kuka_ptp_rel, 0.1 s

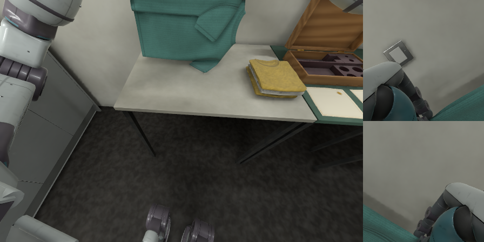R joints 126 28 -67 88 48 -72 45, 948 -17 297, 33 6 -94, 92 20 34, 0, tips 21 49 153, 32 64 155, 7 55 151. L joints 102 52 -31 103 40 -87 37, 862 405 298, 34 7 -94, -92 -19 -35, 0, tips 20 -46 153, 30 -63 155, 6 -61 153. Torso joints 276. Base. Head 17 57. Camera 246 21 412, 52 16 -84, 29 -96 0

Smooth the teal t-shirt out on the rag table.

R: PTP_REL {A1 -0.53, A2 -0.48, A3 -0.12, A4 -1.10, A5 -0.47, A6 0.86, A7 -0.36}
R: GRIP(0.2)
L: PTP_REL {A1 -0.42, A2 -0.38, A3 -0.23, A4 -0.89, A5 -0.54, A6 1.00, A7 -0.23}
